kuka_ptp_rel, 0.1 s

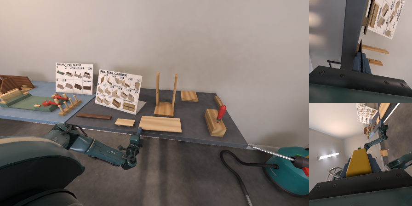R joints 52 85 -65 102 -2 74 -13, 377 -265 301, 1 100 0, 0 0 -100, 42. L joints 44 50 -104 92 -48 -82 44, 507 335 15, 96 29 0, 0 0 100, 3. Torso joints 433. Base. Head 26 34. Camera 109 38 559, 74 36 -56, 44 -90 0

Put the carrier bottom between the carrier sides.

R: GRIP(32.0)
L: PTP_REL {A1 -0.19, A2 0.08, A3 -0.04, A4 0.31, A5 -0.13, A6 -0.31, A7 -0.08}
L: GRIP(0.0)
